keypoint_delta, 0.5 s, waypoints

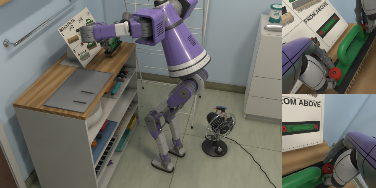R -209 1013 2107, -16 98 -6, -38 -1 92, 23, tips 11 28 124, 24 63 125, 6 68 126, -10 41 58. L -265 1013 1950, 14 99 10, 62 0 -79, 15, tips 14 -31 124, 24 -65 126, 6 -57 123, -10 -43 55. Base. Camera 1081, -2 59 81, 100 3 0

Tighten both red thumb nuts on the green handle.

R489500511564500499489501454t502493500i500509500m500505499r500499507 L500500500492500510508500489t501498499i499505498m500498501r500501502 B500500500
